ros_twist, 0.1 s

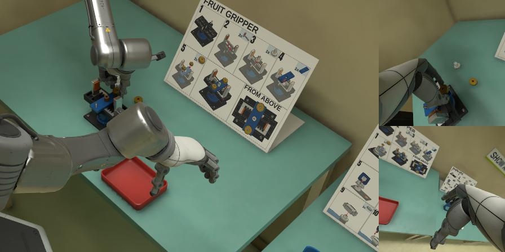R 471 -457 256, 0 0 -100, 100 0 0, 104, tips 9 -10 133, 25 112 135, 7 113 135, -11 113 131. L 520 18 99, 0 0 -100, 18 -98 0, 17, tips 15 -28 134, 17 -74 136, 6 -47 80, -11 -43 71. Base. Camera 93 -1075 1132, 38 60 -70, 89 -45 9

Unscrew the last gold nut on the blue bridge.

right_twist: {linear: {x: 0.000, y: 0.000, z: 0.000}, angular: {x: 0.00, y: 0.00, z: 0.00}}
right_gripper: {position: 0.104}
right_thumb: {thumb_x: 0.000, thumb_y: 0.000, thumb_z: 0.000}
right_index: {index_x: 0.000, index_y: 0.000, index_z: 0.000}
right_middle: {middle_x: 0.000, middle_y: 0.000, middle_z: 0.000}
right_ring: {ring_x: 0.000, ring_y: 0.000, ring_z: 0.000}
left_twist: {linear: {x: 0.000, y: 0.001, z: -0.004}, angular: {x: 0.01, y: 0.00, z: 0.04}}
left_gripper: {position: 0.009}
left_thumb: {thumb_x: 0.005, thumb_y: -0.017, thumb_z: 0.000}
left_index: {index_x: 0.005, index_y: 0.015, index_z: 0.000}
left_middle: {middle_x: 0.000, middle_y: 0.000, middle_z: 0.000}
left_ring: {ring_x: 0.000, ring_y: 0.000, ring_z: 0.000}
cmd_vel: {linear: {x: 0.000, y: 0.000}, angular: {z: 0.00}}
